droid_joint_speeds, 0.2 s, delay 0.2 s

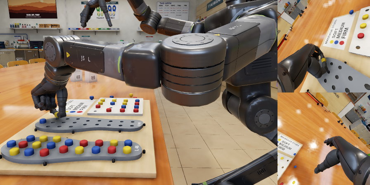R joints 112 27 -64 86 -113 102 -129, 582 -117 323, 0 0 -100, 100 0 0, 96, tips 15 -12 123, 21 106 124, 4 106 125, -13 107 122, -28 104 102. L joints 77 47 -66 83 79 -59 -8, 620 228 25, 0 0 -100, -78 63 0, 4, tips 18 -33 107, 19 -59 108, 7 -45 63, -10 -43 56, -22 -41 51. Torso joints 180. Camera 346 770 230, 6 -97 -22, -100 -6 1

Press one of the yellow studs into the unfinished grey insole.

[0.00, 0.00, 0.00, 0.00, 0.00, 0.00, 0.00, 0.00, 0.000, 0.000, 0.000, 0.000, 0.000, 0.000, 0.000, 0.000, 0.000, 0.000, 0.000, 0.000, 0.000, 0.000, 0.000, -0.01, 0.00, 0.00, 0.00, 0.00, 0.01, -0.01, 1.00, 0.000, 0.000, 0.000, 0.000, 0.000, 0.000, 0.000, 0.000, 0.000, 0.000, 0.000, 0.000, 0.000, 0.000, 0.000, 0.000]
